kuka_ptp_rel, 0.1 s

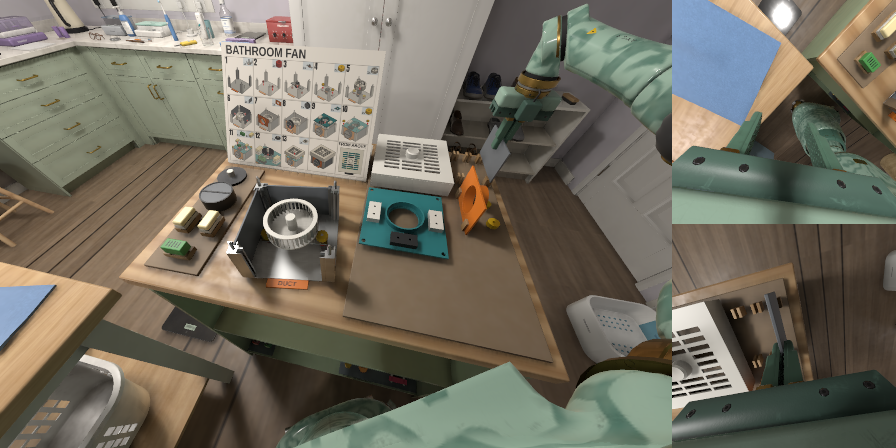R joints 115 58 -102 49 -121 114 -18, 562 -570 960, 0 0 -100, -49 -87 0, 3. L joints 148 78 -109 113 164 -142 92, 399 401 1072, 0 0 -100, 0 -100 0, 60. Torso joints 237. Base. Head -17 50. Camera 184 -23 1266, 61 -19 -77, -29 -96 0

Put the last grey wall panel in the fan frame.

R: PTP_REL {A1 2.58, A2 -0.50, A3 -1.18, A4 -0.66, A5 -1.10, A6 2.68, A7 -1.82}
R: GRIP(0.2)
